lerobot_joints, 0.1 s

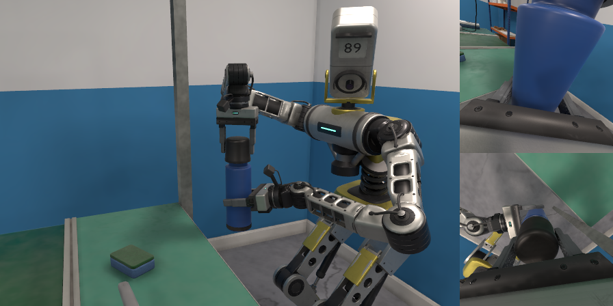R joints 109 9 -82 78 -73 104 -161, 435 7 236, 0 0 -100, 80 -61 0, 72. L joints 50 45 -80 126 -13 -34 -107, 444 -6 85, 68 -71 -18, -72 -70 0, 72. Torso joints 265. Camera 854 935 476, -38 -89 -24, -92 39 -1
{"right_j1.pos": 109.4, "right_j2.pos": 9.4, "right_j3.pos": -82.5, "right_j4.pos": 77.7, "right_j5.pos": -73.0, "right_j6.pos": 103.9, "right_j7.pos": -161.1, "right_grip.pos": 65, "left_j1.pos": 50.3, "left_j2.pos": 45.1, "left_j3.pos": -79.6, "left_j4.pos": 125.8, "left_j5.pos": -13.1, "left_j6.pos": -33.6, "left_j7.pos": -107.2, "left_grip.pos": 66, "t1.pos": 265.0}

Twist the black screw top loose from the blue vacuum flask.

{"right_j1.pos": 109.4, "right_j2.pos": 9.4, "right_j3.pos": -82.5, "right_j4.pos": 77.7, "right_j5.pos": -73.0, "right_j6.pos": 103.8, "right_j7.pos": -161.1, "right_grip.pos": 100, "left_j1.pos": 51.3, "left_j2.pos": 45.3, "left_j3.pos": -79.7, "left_j4.pos": 126.5, "left_j5.pos": -12.0, "left_j6.pos": -34.2, "left_j7.pos": -107.5, "left_grip.pos": 57, "t1.pos": 265.1}
